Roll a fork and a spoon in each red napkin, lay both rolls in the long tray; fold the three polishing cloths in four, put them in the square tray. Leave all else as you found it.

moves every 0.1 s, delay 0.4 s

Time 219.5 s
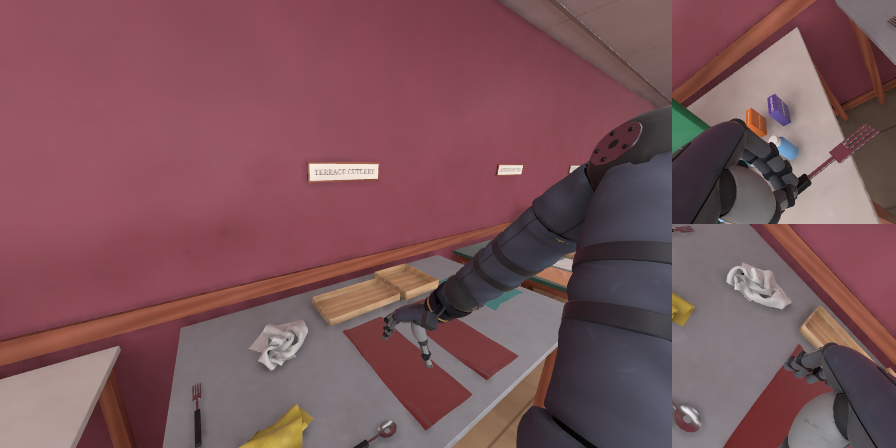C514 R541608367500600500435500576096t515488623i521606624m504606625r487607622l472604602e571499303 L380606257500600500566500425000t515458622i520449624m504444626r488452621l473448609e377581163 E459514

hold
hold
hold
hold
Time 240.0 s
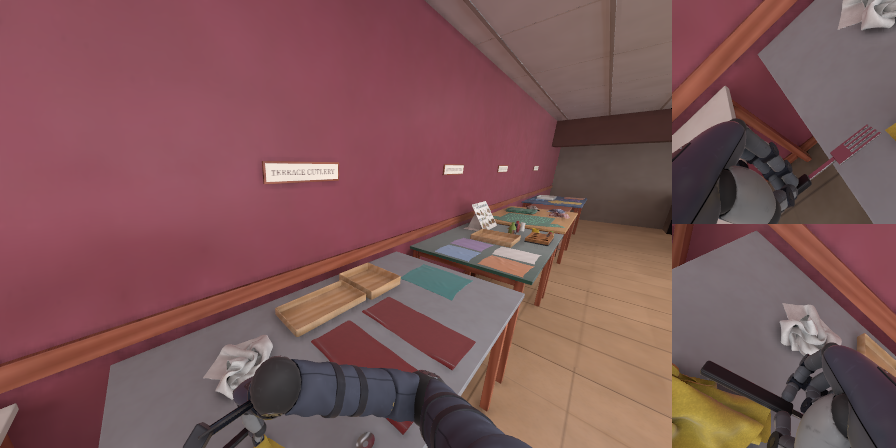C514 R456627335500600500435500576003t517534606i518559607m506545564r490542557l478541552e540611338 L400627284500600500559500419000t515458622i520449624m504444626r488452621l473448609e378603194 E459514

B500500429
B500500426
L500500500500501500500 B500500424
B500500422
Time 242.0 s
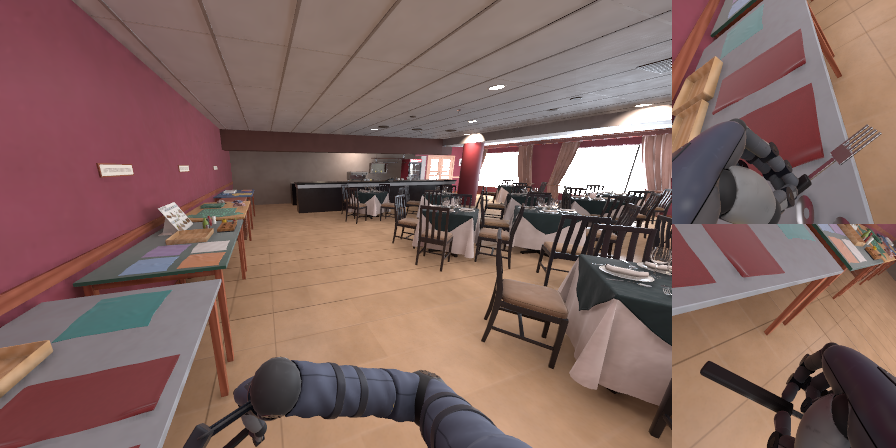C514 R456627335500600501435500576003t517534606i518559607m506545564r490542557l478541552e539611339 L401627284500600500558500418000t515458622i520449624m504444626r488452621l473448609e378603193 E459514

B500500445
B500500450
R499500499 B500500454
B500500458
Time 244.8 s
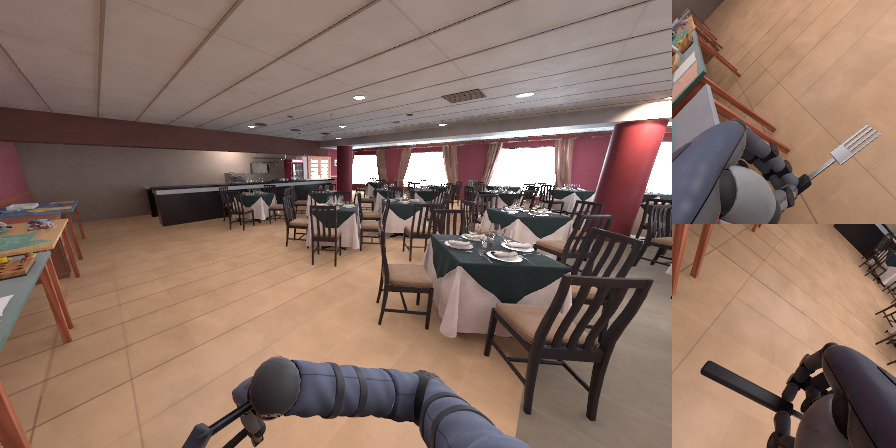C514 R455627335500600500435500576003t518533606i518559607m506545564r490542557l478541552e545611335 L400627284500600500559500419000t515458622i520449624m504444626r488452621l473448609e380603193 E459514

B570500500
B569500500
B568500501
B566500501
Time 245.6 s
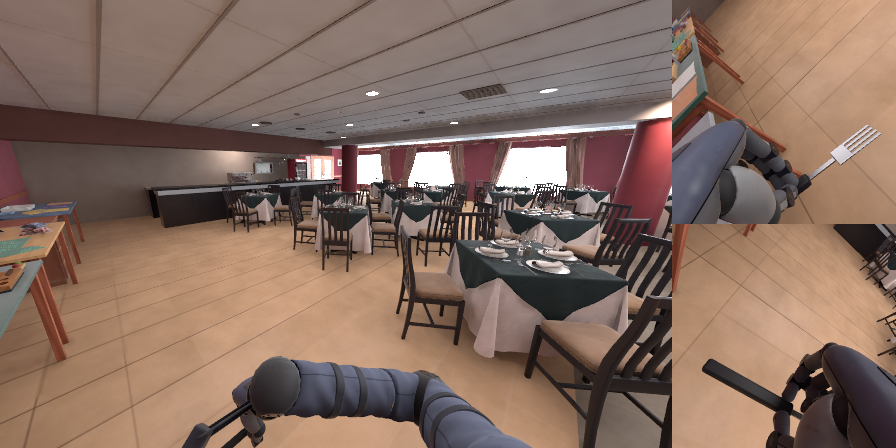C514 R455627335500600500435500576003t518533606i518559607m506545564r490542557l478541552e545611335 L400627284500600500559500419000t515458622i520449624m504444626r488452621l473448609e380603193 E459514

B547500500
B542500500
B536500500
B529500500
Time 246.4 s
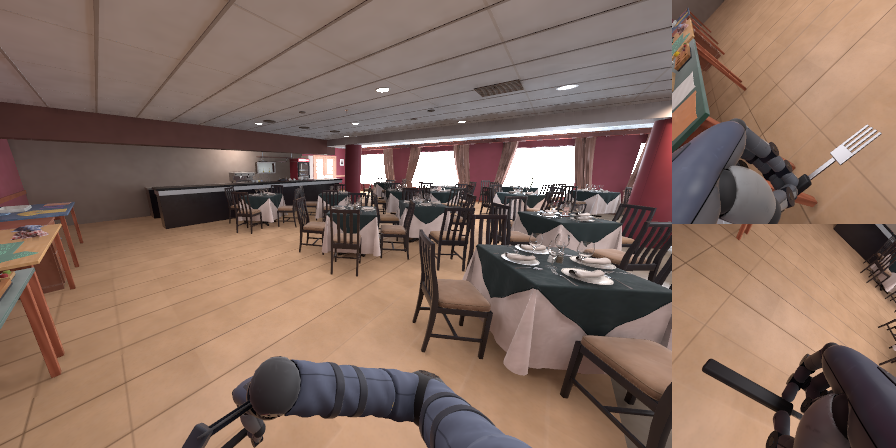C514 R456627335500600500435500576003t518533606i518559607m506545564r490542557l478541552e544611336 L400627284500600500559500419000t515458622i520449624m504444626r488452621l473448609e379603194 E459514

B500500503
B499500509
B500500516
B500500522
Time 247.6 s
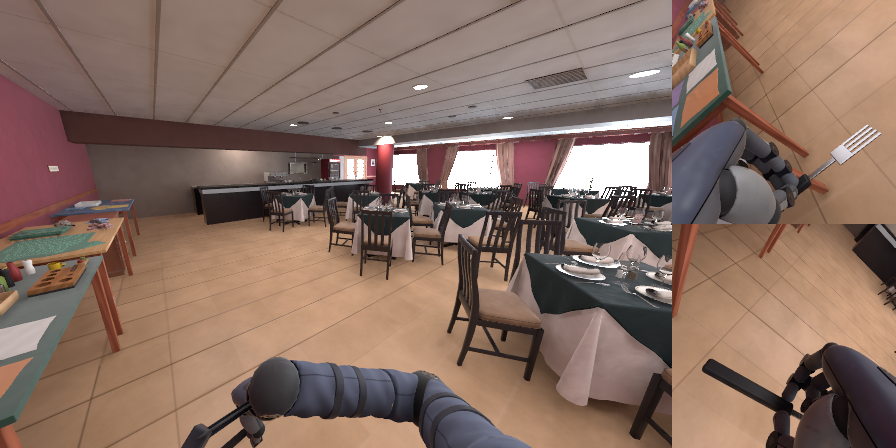C514 R455627335500600500435500576003t518533606i518559607m506545564r490542557l478541552e544611337 L400627284500600500559500419000t515458622i520449624m504444626r488452621l473448609e377603198 E459514

B500500568
B500500572
B500500575
B500500577
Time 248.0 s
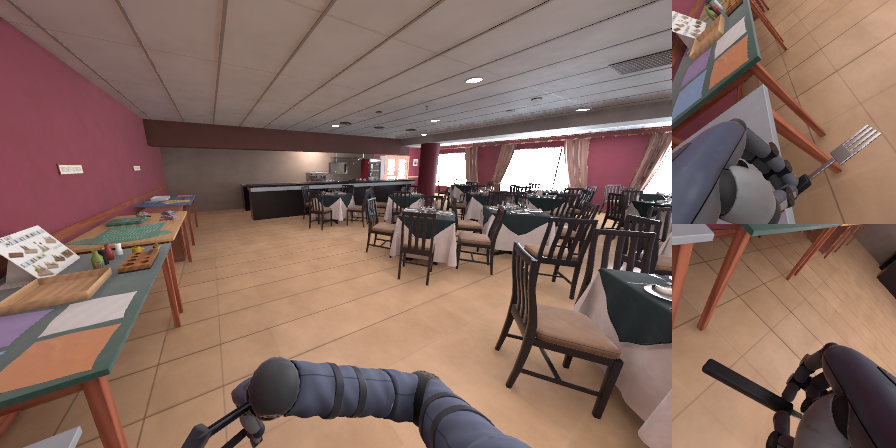C514 R455627335500600500435500576003t518533606i518559607m506545564r490542557l478541552e545611337 L400627284500600500559500419000t515458622i520449624m504444626r488452621l473448609e377603199 E459514

L500499499 B500500579
B500500581
B500500582
B500500583
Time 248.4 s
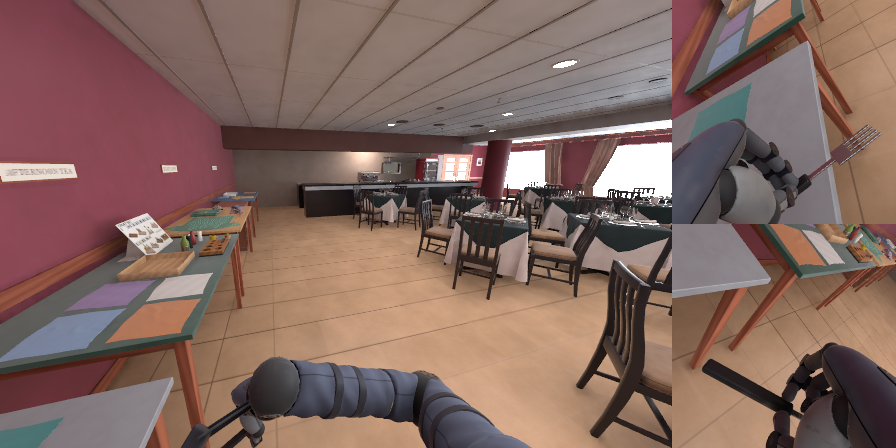C514 R455627335500600500435500576003t518533606i518559607m506545564r490542557l478541552e546611336 L400627284500600500559500419000t515458622i520449624m504444626r488452621l473448609e377603199 E459514

B500500583
B500500583
R500500499 B500500582
B500500581
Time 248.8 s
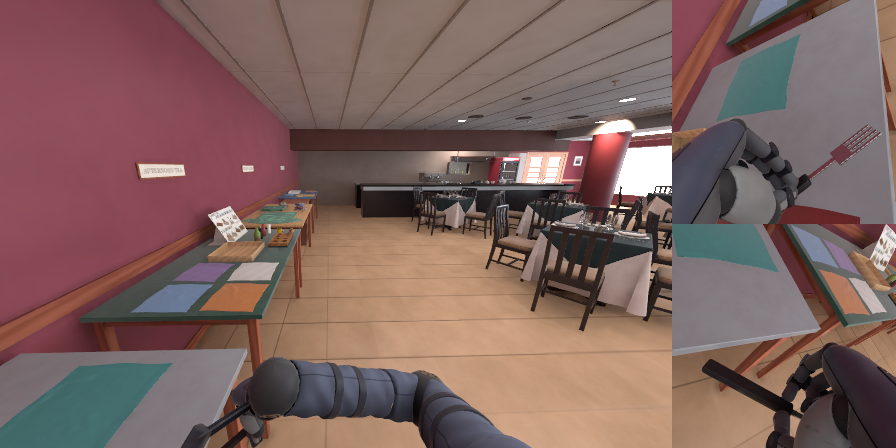C514 R455627335500600500435500576003t518533606i518559607m506545564r490542557l478541552e546611336 L400627283500600500559500419000t515458622i520449624m504444626r488452621l473448609e377603199 E459514

B500500579
L500500500 B500500577
B500500574
B500500571
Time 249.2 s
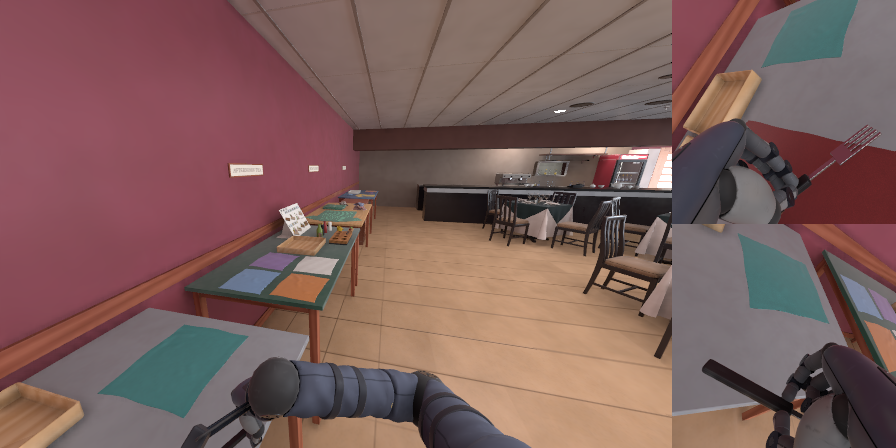C514 R455627335500600500435500576003t518533606i518559607m506545564r490542557l478541552e546611336 L400627284500600500559500419000t515458622i520449624m504444626r488452621l473448609e377603199 E459514

B500500567
Rt499502499i501496498 B500500563
B500500558
B500500554
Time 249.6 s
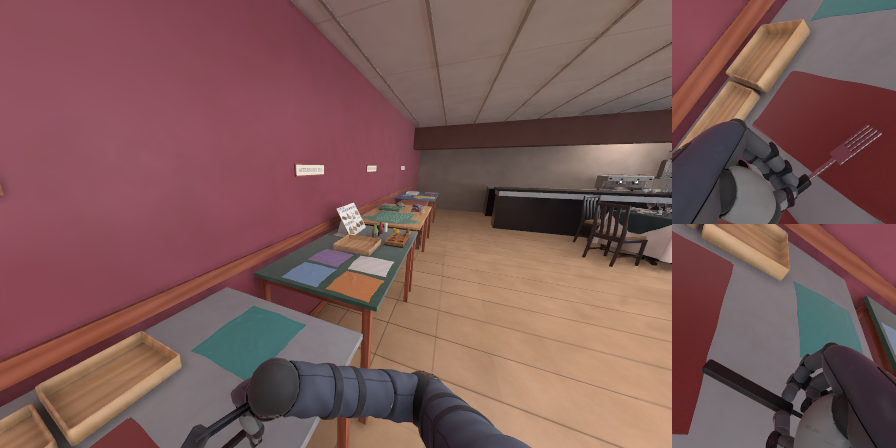C514 R455627335500600500435500576003t518533606i518559607m506545564r490542557l478541552e545611337 L400627284500600500559500419000t515458622i520449624m504444626r488452621l473448609e377603199 E459514

R501499501 B500500549
L501500500 B500500544
B500500538
B500500532
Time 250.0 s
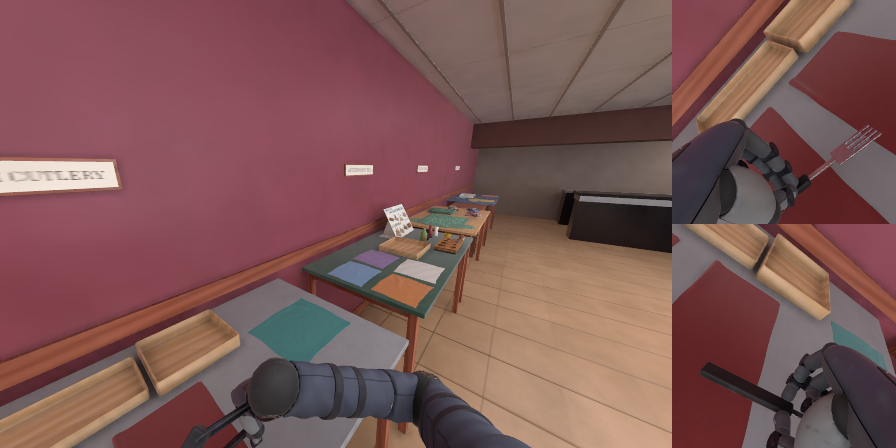C514 R455627335500600500435500576003t517533606i519559607m506545564r490542557l478541552e544611337 L400627284500600500559500419000t515458622i520449624m504444626r488452621l473448609e377603198 E459514

B500500526
R501500500 L501499501 B500500520
B500500514
L501500501 B500500508
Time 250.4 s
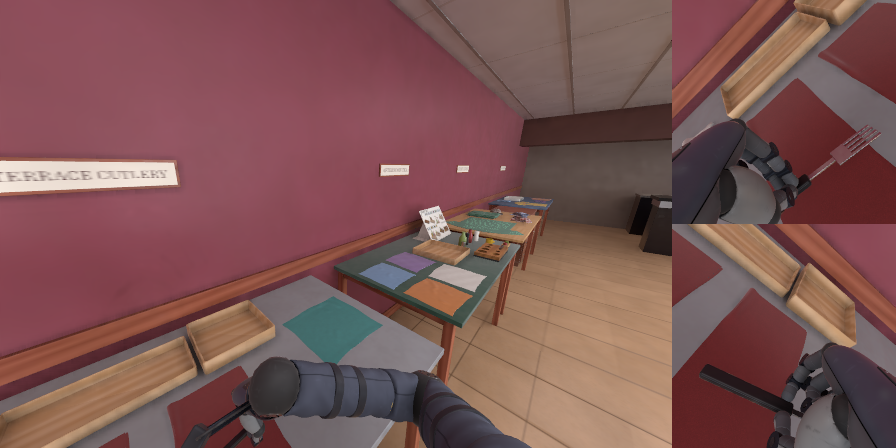C514 R455627335500600500435500576003t517533606i519559607m506545564r490542557l478541552e544611337 L400627284500600500559500419000t515458622i520449624m504444626r488452621l473448609e377603197 E459514

hold
R501500500
hold
hold
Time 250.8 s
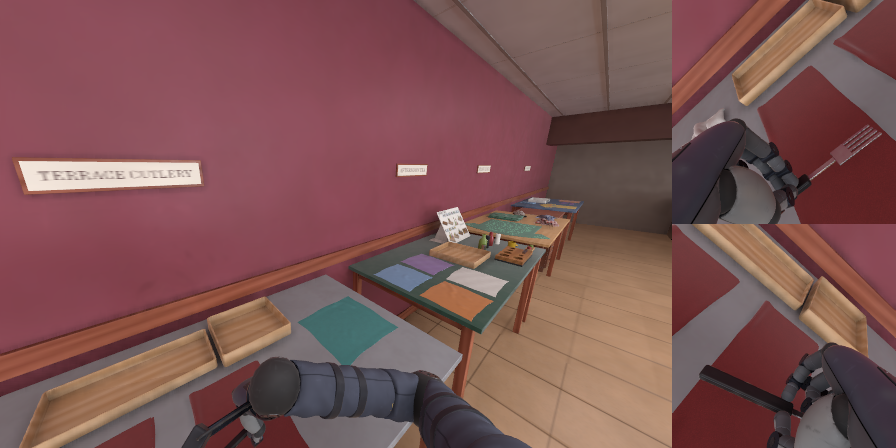C514 R455627335500600500435500576003t517533606i519559607m506545564r490542557l478541552e543611338 L400627284500600500559500419000t515458622i520449624m504444626r488452621l473448609e378603196 E459514

hold
E506506
E528528
E561559
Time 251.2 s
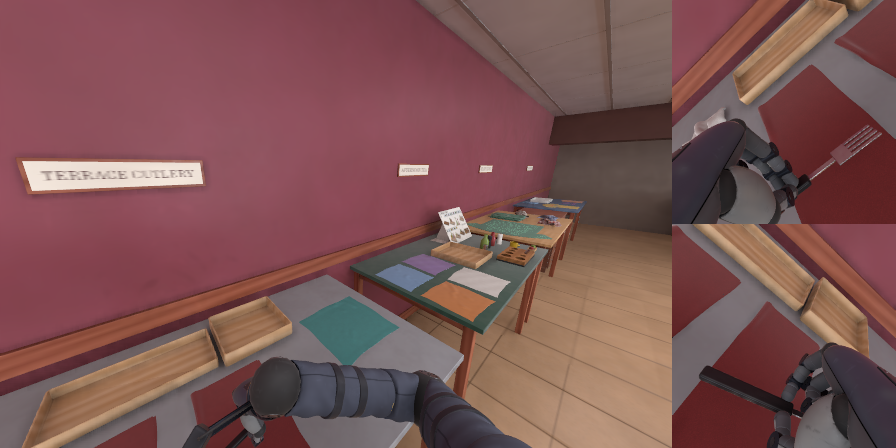C514 R455627335500600500435500576003t517533606i519559607m506545564r490542557l478541552e542611338 L400627284500600500559500419000t515458622i520449624m504444626r488452621l473448609e378603196 E459514

E593590
E613610
E616613
E600598
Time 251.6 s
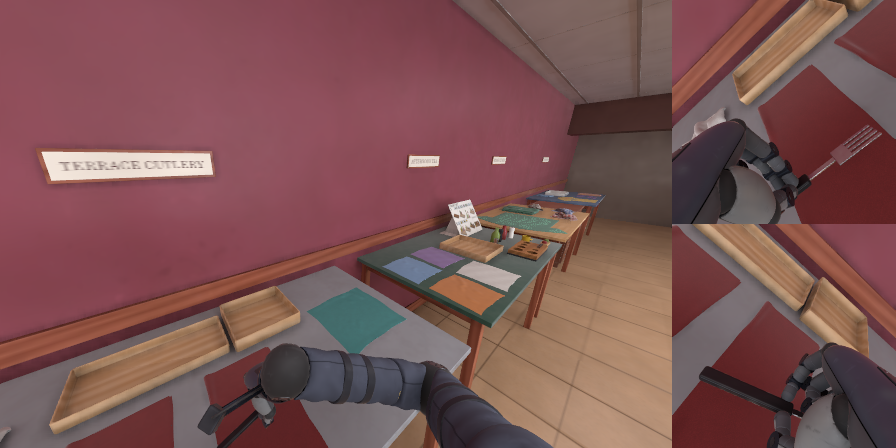C518 R462625337500600500440500580003t517533606i519559607m506545564r490542557l478541552e549610334 L404625290500600500553500415000t515458622i520449624m504444626r488452621l473448609e376602204 E462518

E569567
hold
hold
hold
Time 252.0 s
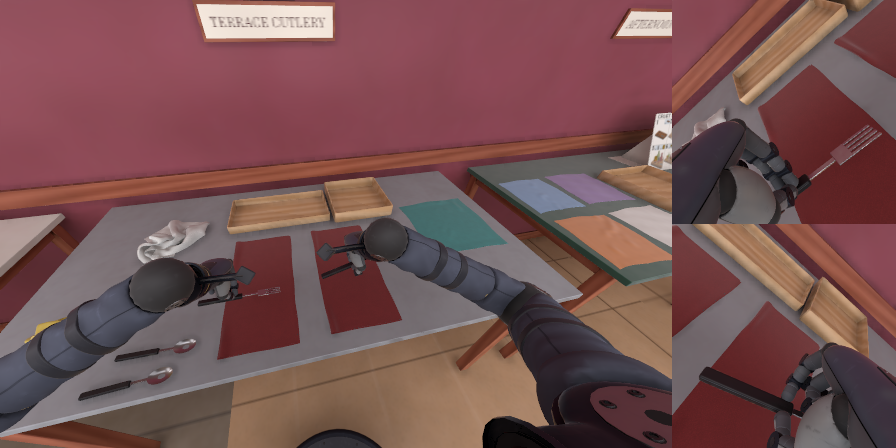C544 R516616344500600500483500599003t517533606i519559607m506545564r490542557l478541552e592600302 L442616328500600500509500400000t515458622i520449624m504444626r488452621l473448609e378592264 E490544

hold
hold
hold
R500501499 L500501500
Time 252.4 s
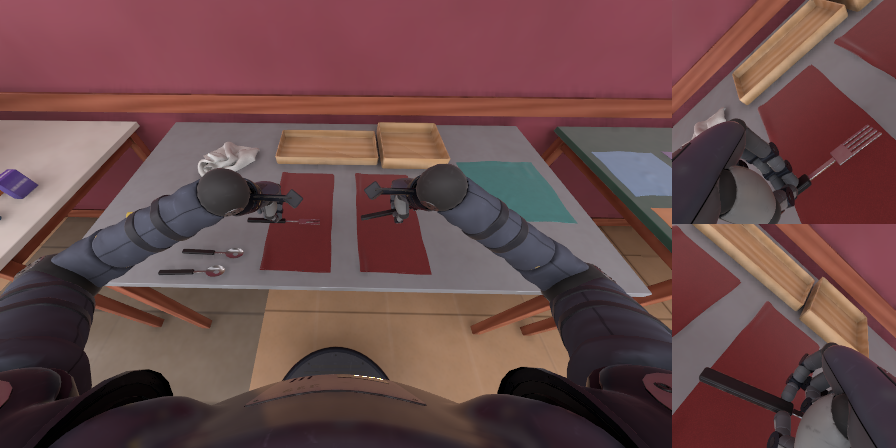C554 R535613341500600500500500600003t517533606i519559607m506545564r490542557l478541552e603597286 L460613338500600500491500400000t515458622i520449624m504444626r488452621l473448609e385589287 E500554

R501506498500501500500 L502505498
R501513495500503500500 L503510497
R501519493500505500500 L505515496
R502523492500506500500 L505519495
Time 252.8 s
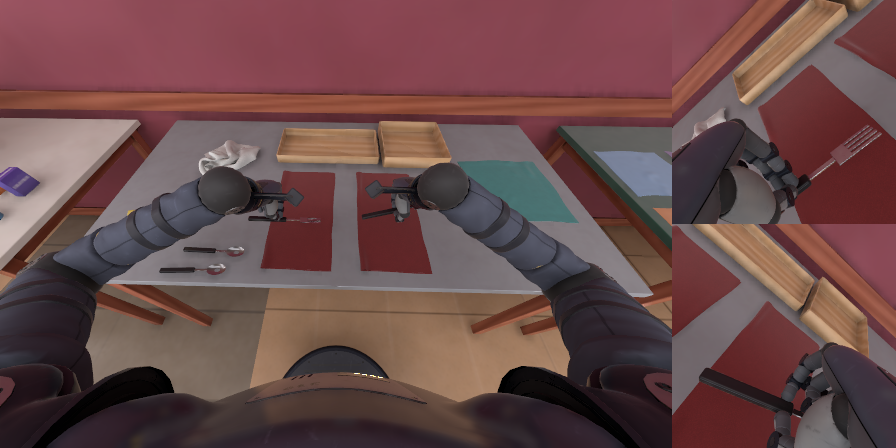C554 R535613341500600500501500600003t517533606i519559607m506545564r490542557l478541552e603597286 L460613339500600500491500400000t515458622i520449624m504444626r488452621l473448609e386589287 E500554

R502524491500506500500 L505520495
R502524491500505500500 L506520495
R502524491500505500500 L506520494
R502525491500506500500 L506520495500501500500
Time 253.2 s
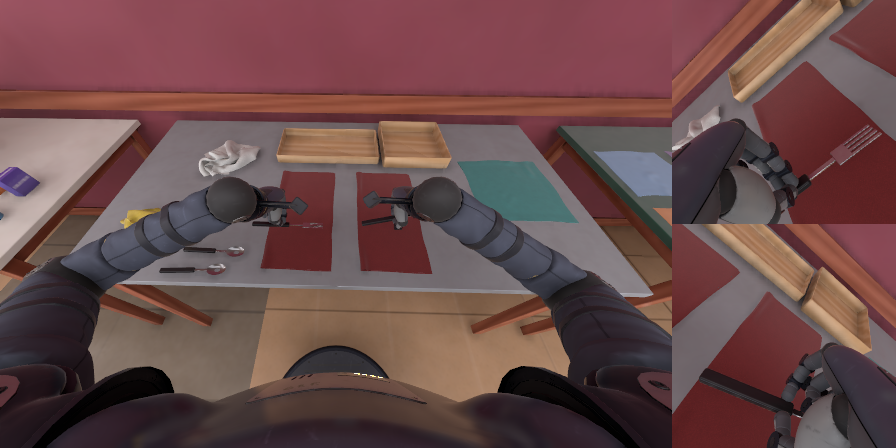C554 R536620338500600500506500600003t517533606i519559607m506545564r490542557l478541552e603600283 L462618337500600500491500400000t515458622i520449624m504444626r488452621l473448609e386591286 E500554

R502525492500506500500 L506520495
R502524492500505500500 L505520495
R501525494500504500500 L503521497
R501524497e501504491 L501520499
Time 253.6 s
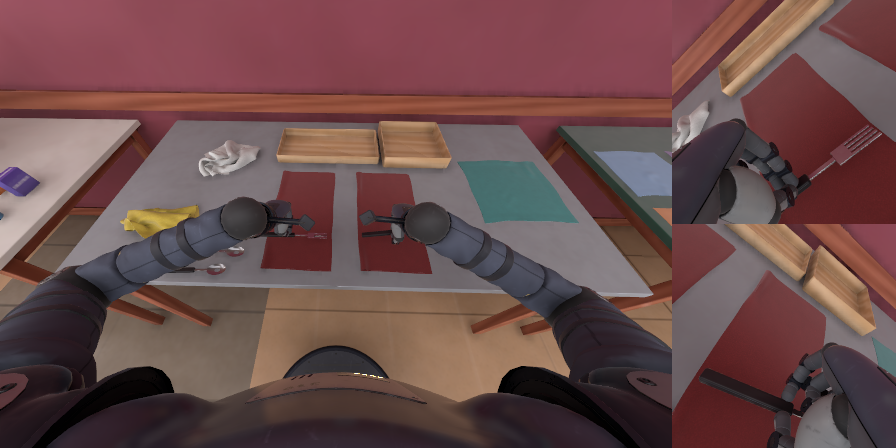C554 R537631334500600500515500599003t517533606i519559607m506545564r490542557l478541552e604604277 L465628335500600500491500400000t515458622i520449624m504444626r488452621l473448609e387596284 E500554

R500519499e502501495 L500516499
R500512500 L500510499
R501506500 L500504500
L500501500
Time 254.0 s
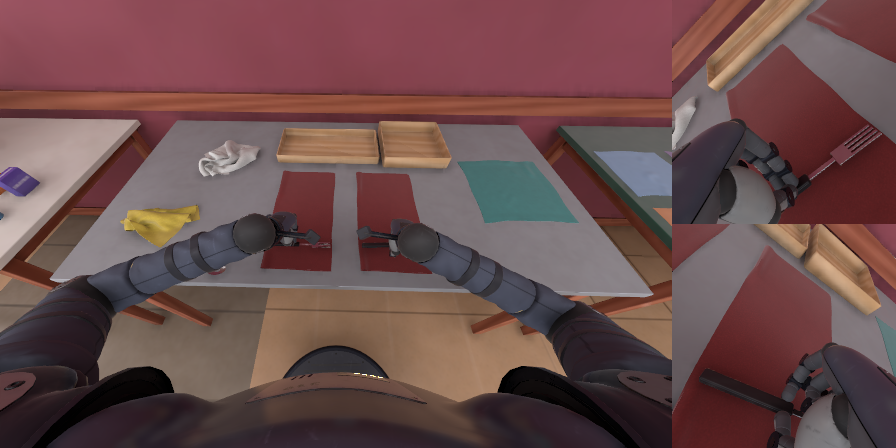C554 R537642332500600500522500598003t517533606i519559607m506545564r490542557l478541552e603608271 L466637333500600500490500401000t515458622i520449624m504444626r488452621l473448609e389600281 E500554

R500500500
hold
hold
hold
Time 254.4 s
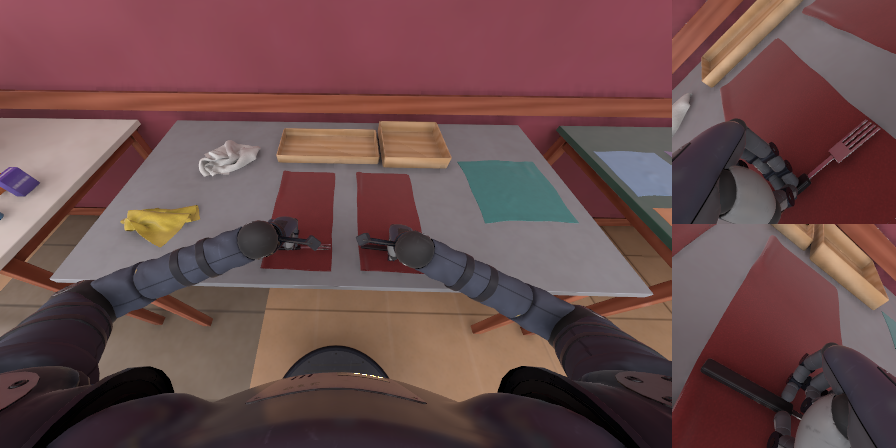C554 R538647331500600500521500598003t517533606i519559607m506545564r490542557l478541552e604609269 L467641333500600500490500400000t514458622i520449624m504444626r488452621l473448609e389601279 E500554

R500500500500499500500
R500500500500497500500 L499500500500501500500
R500500499500495500500t501502499
R499500499500494500500 L499500500500501500500
R499500500500494500500 L499500499500502500500
R499499500501494500500 L499500499
R500500499500496500500 L499500500500501500500
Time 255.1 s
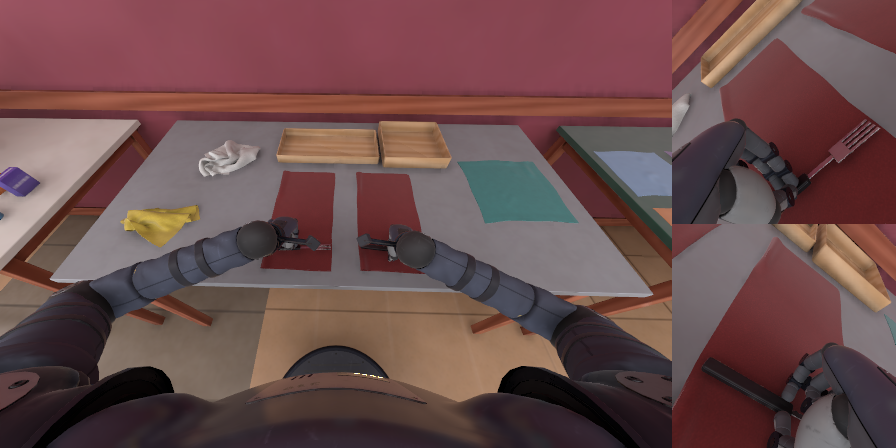C554 R538647331500600500519500598003t517533606i519559607m506545564r490542557l478541552e604609269 L466641333500600500489500401000t514458622i520449624m504444626r488452621l473448609e388601279 E500554

R500500499500497500500 L499500500
hold
hold
hold
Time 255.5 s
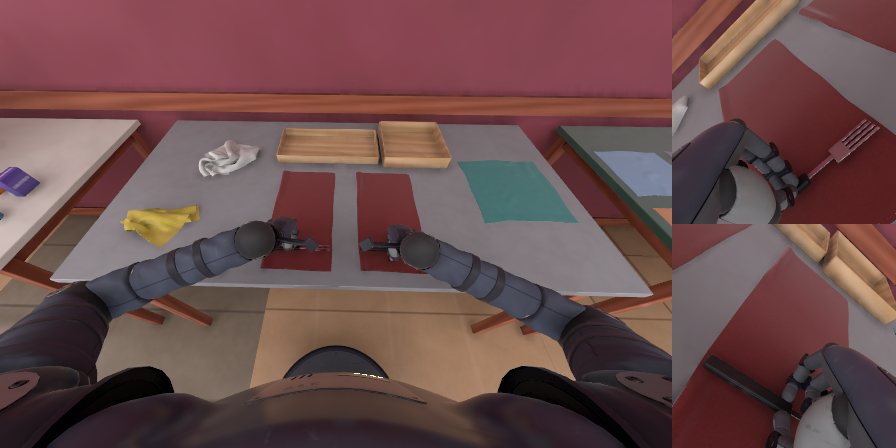C554 R537647331500600500510500600003t518533606i519559607m506545564r490542557l478541552e606607269 L466641333500600500487500401000t514458622i520449624m504444626r488452621l473448609e388601278 E500554

Ri500496499
Rt500501499i500498499 Lt502491496i500503498m501505497r500497500l499498500
Rt500499500i501500500 Lt501503500i500494501m500497499r499488501l499494500
Rt500498500i500502500 Lt501515502i501484502m500488500r500484501l499485500
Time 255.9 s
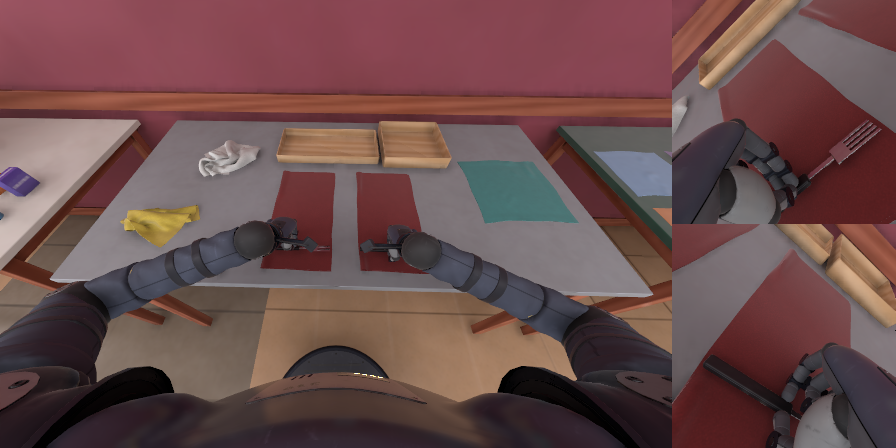C554 R537647331500600500508500600003t518533606i519559607m506545564r490542557l478541552e607606268 L466641333500600500487500401000t514458622i520449624m504444626r488452621l473448609e387600278 E500554

Rt500497501i500503500 Lt501518503i501483502m500487500r500482501l500486500
Rt500496500i499504500 Lt500514502m500490500r500488500l500490500
R500500500t499494500i499507500m500499503r500500502l500500502 Li500495500l501493500
Rt499496500m500500506r500498503l500500503 Ll501495500
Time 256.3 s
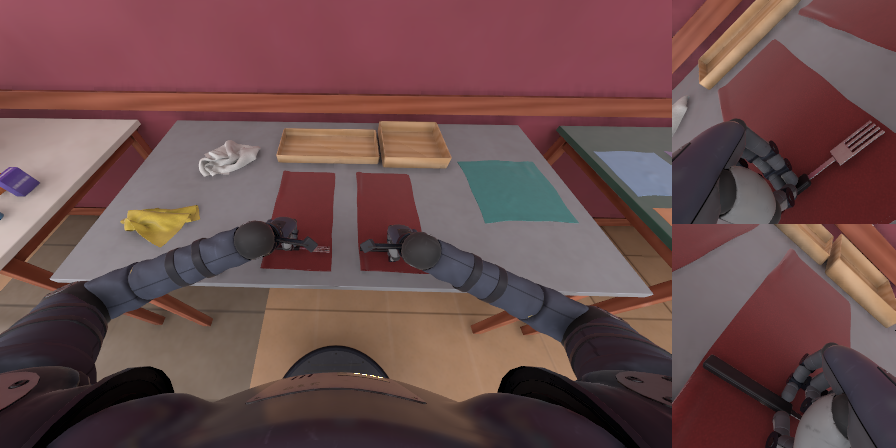C554 R537647331500600500508500600004t518533606i519559608m506545564r490542557l478541552e607606268 L466641333500600500487500401000t515459622i520445624m504443625r487445621l472444609e387600278 E500554

Ri499504500m500500506r500499503l500500503 Lr500499500
Rm500500506l501498505
Rr500500502l501498503
Rm500500503r500500502l501499503
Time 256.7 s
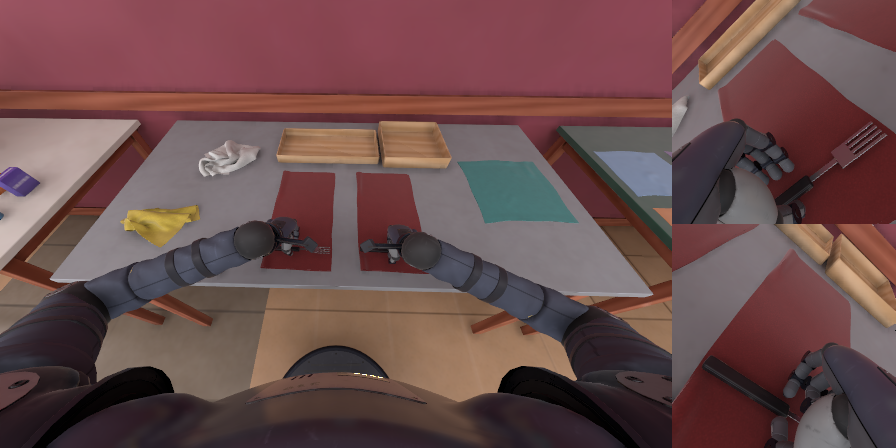C554 R537647331500600500508500600013t518527607i518565607m506544566r490542559l478541553e607607268 L466641333500600500487500401030t515476624i521431626m504430625r487430622l472430609e387601278 E500554

Rr500500502
Rm500500501r500500502
Rr500500502l500500501
Rr500500502
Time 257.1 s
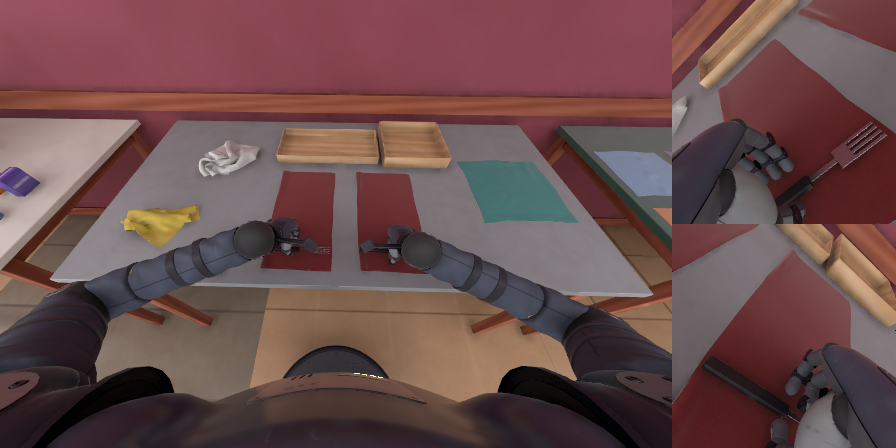C554 R537647331500600500508500600015t517526607i517568608m506544573r490541562l479539558e607606268 L466641333500600500487500401031t515476624i521430625m504430625r487430622l473428609e387600278 E500554

hold
Rr500499501
Rr500499501
hold
R501497500 L500497500
R501492500 L499493500
R501487500 L499488500
R501484500 L498484500e497492506
R501482500 L498483500e496491506
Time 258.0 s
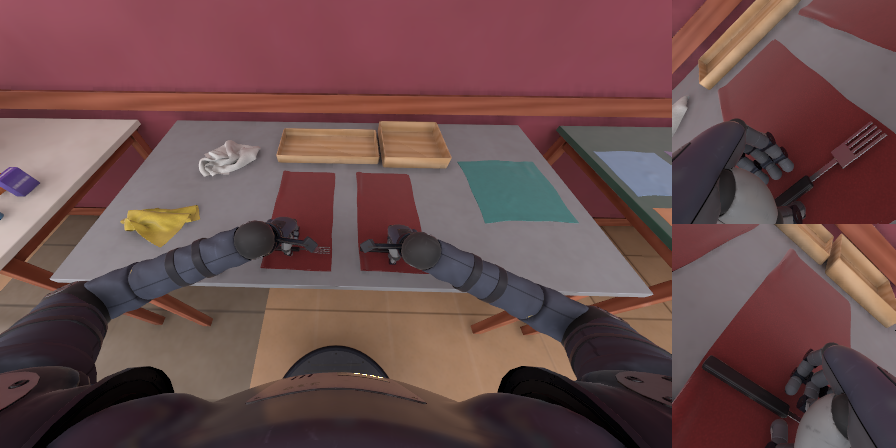C554 R537647331500600500508500600015t517526607i517568608m506544574r490540566l478539560e607606268 L466641333500600500487500401031t515476624i521430625m504430625r487430622l473428609e387600278 E500554

R502481500 L498483499
R501483500 L499485499
R501489499 L499490500
R500494500 L499494501
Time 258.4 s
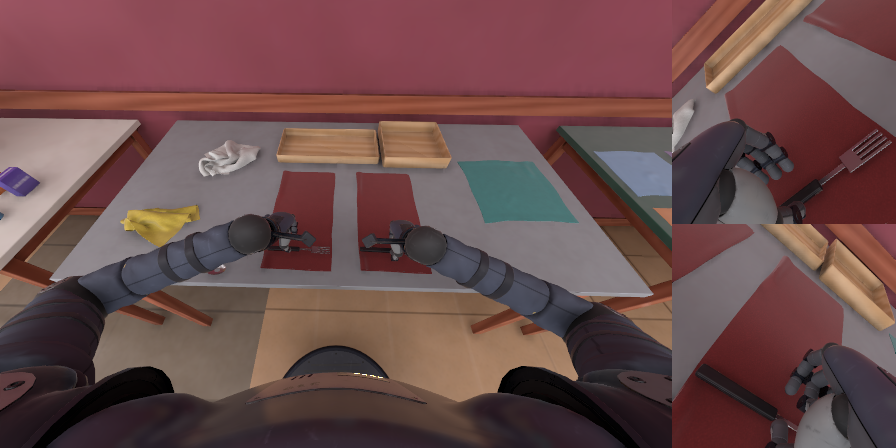C554 R538641331500600500508500600015t517526607i517568608m506544574r490540566l478539560e607605270 L465635333500600500487500401031t515476624i521430625m504430625r487430622l473428609e386598280 E500554

hold
hold
hold
Lt500502501i500498501m500501500
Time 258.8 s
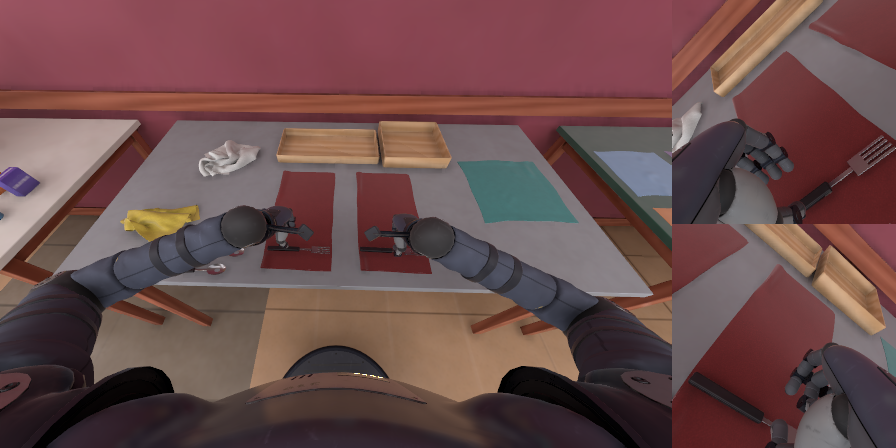C554 R538634331500600500508500600015t517526607i517568608m506544574r490540566l478539560e608604272 L464629333500600500487500401031t515476624i521430625m504430625r487430622l473428609e386596281 E500554

Lt500510502i499488502m500510494r500506497l500502499
Lt500522501i497476501m501522477r501520484l503516494
Lt500529499i495471498m502522462r502529465l506531478
Lt500525497i495478496m502512462r502521456l506529461
Lt500515497m501504475r501509466l502514462
Lr501501482l501502478
